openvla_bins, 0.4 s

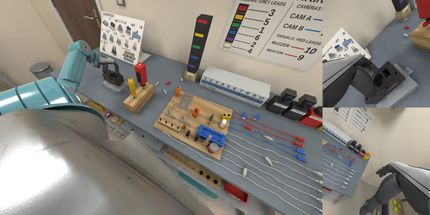R 547 230 31, 0 61 79, 71 -56 43, 96, tips 15 -12 123, 21 106 124, 4 106 125. L -299 -204 763, 0 61 79, -53 67 -52, 52, tips 15 -11 125, 21 -78 125, 4 -78 126. Base. Head 45 52. Camera 570, 0 -61 -79

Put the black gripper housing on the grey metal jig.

128 128 128 128 128 128 255 128 128 128 128 128 128 128 128 128 129 132 133 128 127 131 98 128 128 128 128 128 128 128 128 128 128 128 128 128 128
